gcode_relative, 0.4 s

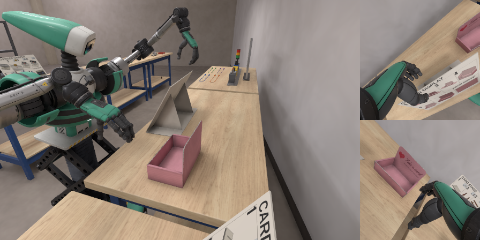R 397 -197 192, 8 2 -100, 97 22 9, 93, tips 15 -7 125, 21 101 126, 4 101 126, -13 101 122, -28 101 104. L 456 368 360, -36 0 -93, -93 0 36, 53, tips 15 -13 124, 21 -80 126, 4 -80 125, -13 -81 122, -27 -83 110. Base. Camera 771 -630 497, -30 85 -43, 95 32 -1

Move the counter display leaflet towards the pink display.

T2 G91 G1 X-9.2 Y-0.6 Z13.9 A0.1 B-1.2 C0.0 S67.5
T2 M100 (thumb) 0.4 4.9 0.0
T2 M100 (index) 0.0 -5.6 0.1
T2 M100 (middle) 0.0 -5.5 0.0
T2 M100 (ring) 0.0 -5.9 0.0
T2 M100 (little) 0.0 -5.2 -0.9
